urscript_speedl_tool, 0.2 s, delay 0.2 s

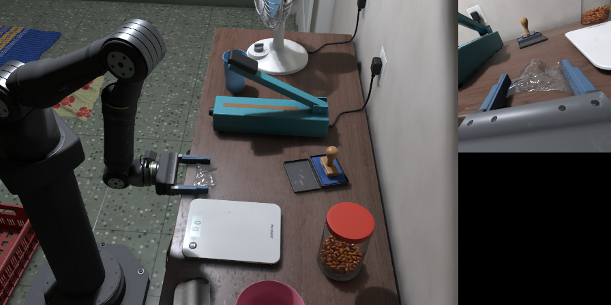R -59 928 868, 100 2 -2, -2 0 -100, 92. Camera 1759, 0 70 72, 100 0 0

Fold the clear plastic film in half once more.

speedl(in_tool([0.071, 0.000, -0.001, 0.00, 0.00, 0.00]), a=5)
rq_move(42)
